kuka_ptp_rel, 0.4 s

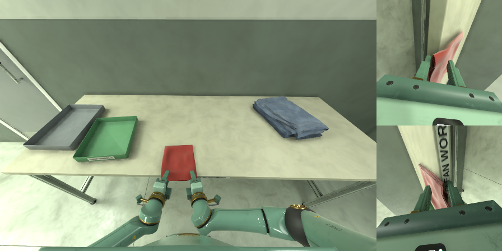R joints 28 19 -94 91 -21 -83 36, 384 -22 809, 89 16 -42, -42 -7 -91, 37. L joints -2 25 -53 99 -46 -49 7, 384 107 809, 89 -15 -42, 42 -7 91, 37. Torso joints 412. Base. Head 0 46. Camera 123 0 1450, 70 0 -72, 0 -100 0

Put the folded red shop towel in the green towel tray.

R: PTP_REL {A1 0.63, A2 0.28, A3 -1.01, A4 1.13, A5 1.05, A6 -1.32, A7 0.45}
R: GRIP(24.3)
L: PTP_REL {A1 -0.42, A2 0.39, A3 0.13, A4 1.30, A5 0.46, A6 -0.50, A7 -0.59}
L: GRIP(24.3)
